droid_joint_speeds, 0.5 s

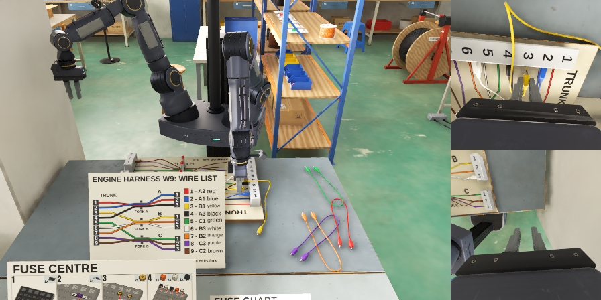R joints 16 2 -26 94 -14 71 -54, 304 -505 331, 0 0 -100, 26 -97 0, 23. L joints -23 51 -34 119 22 16 83, 384 209 50, 0 0 -100, 97 26 0, 12. Torso joints 589. Base. Camera 1430 423 878, -83 -21 -52, -25 97 0

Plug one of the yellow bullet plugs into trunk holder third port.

[0.00, 0.00, 0.00, 0.00, 0.00, 0.00, 0.00, 0.79, 0.03, -0.02, 0.00, 0.01, -0.01, 0.00, -0.02, 1.00, 0.000, 0.000, 0.000, 0.000]
